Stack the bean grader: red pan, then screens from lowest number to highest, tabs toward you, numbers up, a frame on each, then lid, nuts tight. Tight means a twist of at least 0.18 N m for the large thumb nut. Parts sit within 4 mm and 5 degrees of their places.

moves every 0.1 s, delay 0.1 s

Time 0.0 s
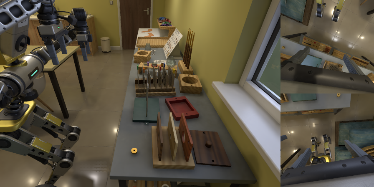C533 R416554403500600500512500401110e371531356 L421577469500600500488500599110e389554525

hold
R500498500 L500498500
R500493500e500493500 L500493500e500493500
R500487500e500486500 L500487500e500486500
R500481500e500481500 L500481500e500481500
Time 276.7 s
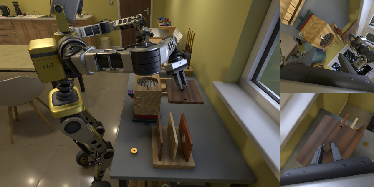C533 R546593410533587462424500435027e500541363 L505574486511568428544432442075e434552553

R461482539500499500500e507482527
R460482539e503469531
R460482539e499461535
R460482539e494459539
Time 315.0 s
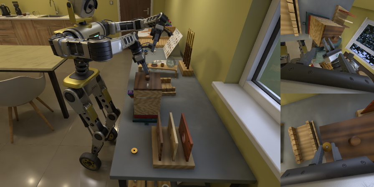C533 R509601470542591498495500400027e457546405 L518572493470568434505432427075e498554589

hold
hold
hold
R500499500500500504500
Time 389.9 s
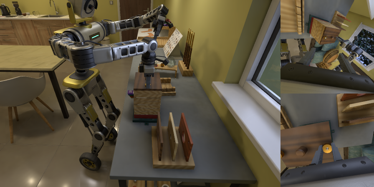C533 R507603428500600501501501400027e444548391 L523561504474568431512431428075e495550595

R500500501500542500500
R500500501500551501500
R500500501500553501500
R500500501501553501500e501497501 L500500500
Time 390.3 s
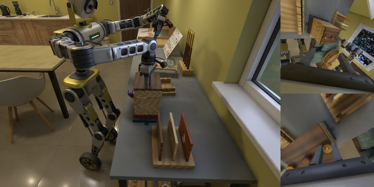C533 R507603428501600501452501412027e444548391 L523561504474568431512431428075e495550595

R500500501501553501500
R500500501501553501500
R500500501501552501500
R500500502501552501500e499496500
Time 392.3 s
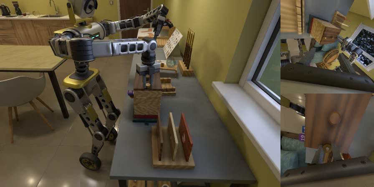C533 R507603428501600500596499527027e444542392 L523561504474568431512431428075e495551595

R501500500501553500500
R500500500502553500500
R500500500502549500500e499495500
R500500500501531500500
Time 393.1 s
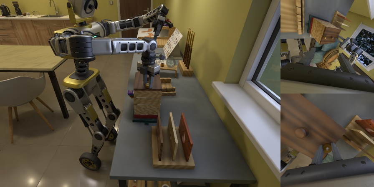C533 R507603428501600501571500430027e444539392 L523561504474568431512431428075e495550595

R500500500501500500513
hold
hold
R500500500500488500500
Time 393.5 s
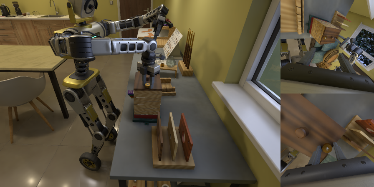C533 R507603428501600501571500429040e444540392 L523561504474568431512431428075e495550595

R500500500499467500500
R500500500499453500500
R500500500500448500500
R500500500500448499500
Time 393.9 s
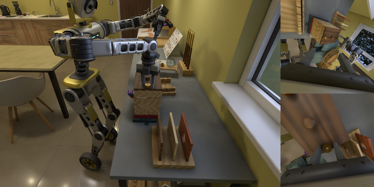C533 R507603428500600501596500473040e444541392 L523561504474568431512431428075e495550595

R500500500500448499500
R500500500499447499500e500501500
R500500500499447499500
R500500501500448500500
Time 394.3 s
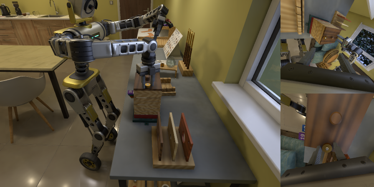C533 R507603428501600501587499550040e444542392 L523561504474568431512431428075e495551595

R500500500500448500500
R500500500500448499500
R499500500500448499500
R499500500499447499500e500499500
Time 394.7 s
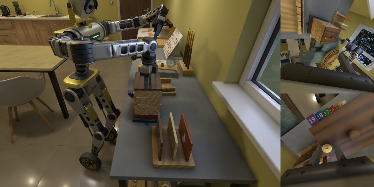C533 R507603428501600501527498596040e444544392 L523561504474568431512431428075e495551595

R500500500499447499500
R501500500500448499500
R500500500500448500500
R500500500500448500500
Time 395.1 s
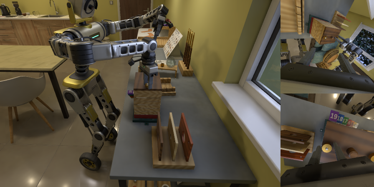C533 R507603428501600501451499587040e444545391 L523561504474568431512431428075e495551595

R500500500500448499500
R500500500500447499500
R500500500499447499500
R500500500499448499500e500499500
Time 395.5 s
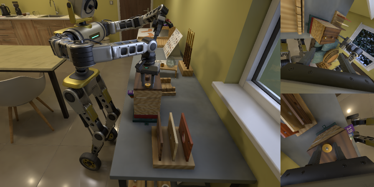C533 R507603428501600501404500526040e444546391 L523561504474568431512431428075e495551595

R499501500500448500500
R500500500500448500500
R500500499499448500500
R500500500499459499500
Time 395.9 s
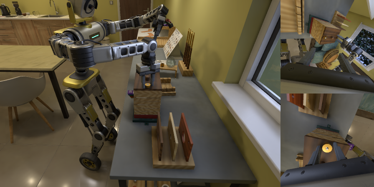C533 R507603428501600501413501451040e444547391 L523561504474568431512431428075e495550595

R500500501500480500500
hold
R500500500500500500500
R500500500500500500460
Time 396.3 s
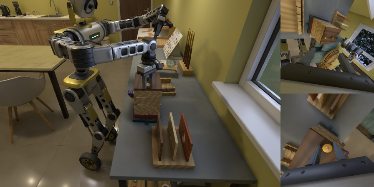C533 R507603428500600501430501429040e444548391 L523561504474568431512431428075e495550595

hold
hold
hold
R500500500500512500500
R500500500501533500500
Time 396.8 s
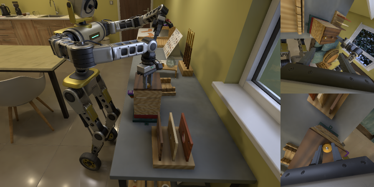C533 R507603428500600501430501429027e444548391 L523561504474568431512431428075e495550595

R500500500501547500500e498496499
R500500500501552500500
R500500500501552501500
R499500499501552501500 L500500499
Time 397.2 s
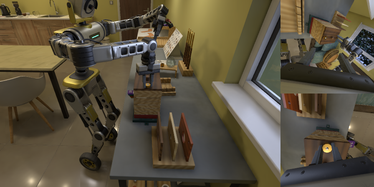C533 R507603428501600501402501482027e444546391 L523561505474568431512431428075e495550595

R499500499501553501500
R499500499501553501500
R499500499501553501500e499495500
R499500499501553501500
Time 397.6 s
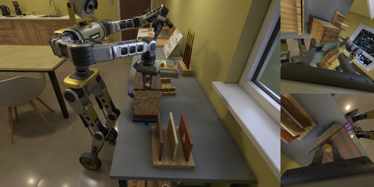C533 R507603428501600501418500557027e444546391 L523561504474567431512431428075e495550595

R499500499501552501500
R498500499501552501500
R498500500501553501500
R499500501501553502500
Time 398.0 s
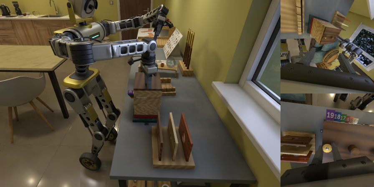C533 R507603428502600500482500598027e444545391 L523561504474567431512431428075e495550595

R499500501502552502500e500496501
R499500501502552501500 L499500501
R499500501501552501500
R499500501501552501500
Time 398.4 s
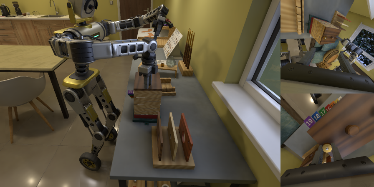C533 R507603427501600500557499582027e444543392 L523561504474568431512431428075e495551595

R499500502502553500500
R499500502502553500500
R499500502501552500500e500495501
R499500502501552501500
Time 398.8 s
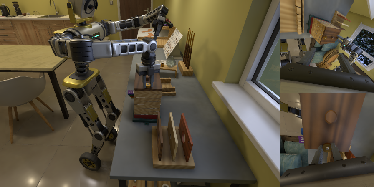C533 R507603427501600500598499517027e444542392 L522561504474568431512431428075e495551595

R500500502501552501500
R500500502502552500500
R500500502502541500500
R500500502501520500500
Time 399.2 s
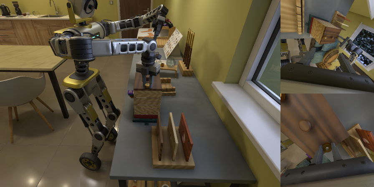C533 R507603427501600500582499443027e444541392 L522561504474568431512431428075e495551595

hold
hold
R501500502501500501514
R501500502501500501513
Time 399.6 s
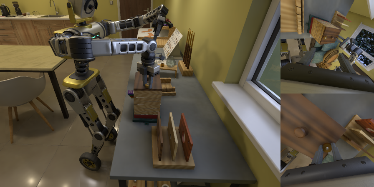C533 R507603427501600500571499429027e444540392 L522561504474568431512431428075e495551595

hold
hold
R499500498500496499500 L500500499
R499500499500478499500
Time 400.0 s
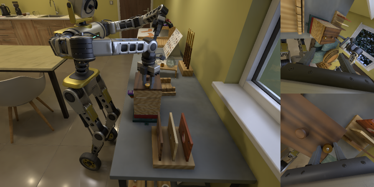C533 R507603428500600501571501429040e444540393 L522561505474568431512431428075e495551595

R500499500500459500500e500500500
R501500501500449500500
R501500501499447499500 L500500501
R500501500499447499500
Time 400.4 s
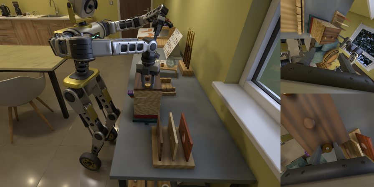C533 R507603428500600501596500473040e444541392 L522561504474568431512431428075e495550595

R500500500500448499500
R500500499500448500500
R500500499500448500500
R500500500500448499500e500500500
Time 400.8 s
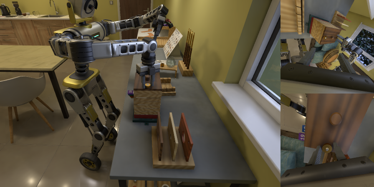C533 R507603428500600501587499549040e444543392 L522561505474568431512431428075e495551595

R500500500500448499500
R500500501499447499500
R500500500499447499500
R500500500500448499500
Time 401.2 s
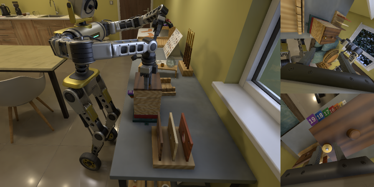C533 R507603428501600501527499596040e444544392 L522561505474568431512431428075e494551595

R500500500500448500500
R500500500500447500500
R500500500500447499500e500499500
R500500500500448499500
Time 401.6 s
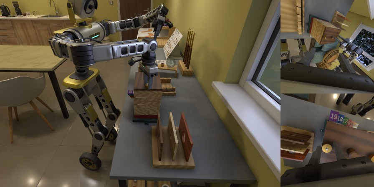C533 R507603428500600501450499587040e444546391 L522561505474568431512431428075e495551595

R500500500500448499500
R500500500499448499500
R500500500499448499500
R500500501500448500500
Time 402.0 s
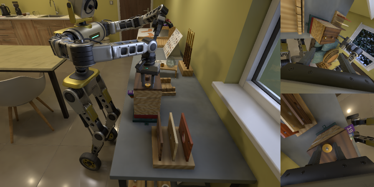C533 R507603428501600501404501527040e444546391 L522561505474568431512431428075e495551595

R501500500500448500500
R500500500500447500500
R500500500499451499500e500499500
R500500500500469499500
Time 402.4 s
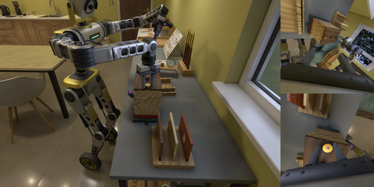C533 R507603428500600501413501451040e444548391 L522561505474568431512431428075e495551595

R500500500500489500500 L500500500
hold
R500500500500500500493
hold
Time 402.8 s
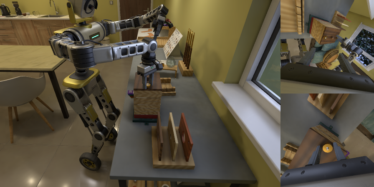C533 R507603428500600501430501429040e444547391 L522561505474568431512431428075e495550595

R500500500500500500493
hold
R501500501500500500493
hold
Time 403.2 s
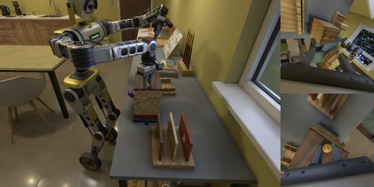C533 R507603428500600501430501429028e444547391 L522561504474568431512431428075e495550595

R501500501500504500500
R501500501500522500500
R501500501500541500500
R501500501500551500500
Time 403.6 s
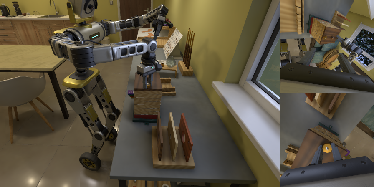C533 R507603428500600501421501439027e444547391 L522561504474568431512431428075e495550595

R501500501501553501500
R501500501501553501500e499496500
R501500501501553501500
R501500501500553501500
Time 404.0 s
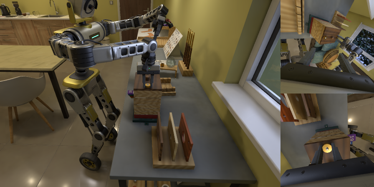C533 R507603428501600501401500510027e444547391 L522561504474568431512431428075e495550595

R501500501500554501500
R500500501501554501500
R500500501501553500500
R500500501501553500500e499495500
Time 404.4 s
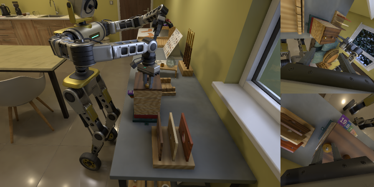C533 R507603428501600501437500578027e444546391 L522561504474568431512431428075e495550595

R500500501501553501500
R500500501501553501500
R500500501501553501500
R500500501501553501500
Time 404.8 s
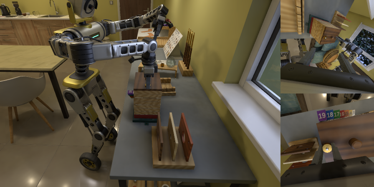C533 R507603428501600501510499600027e444544392 L522561504474568431512431428075e495550595

R500500502501553501500
R500500502501554500500e500494501
R500500502501554500500
R500500502501554501504
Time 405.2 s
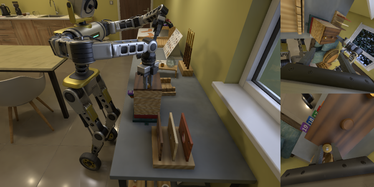C533 R507603427501600501577499564028e444543392 L522561504474568431512431428075e495550595

R501500501501550501504
R501500500500532500500
hold
R501500500500502500504
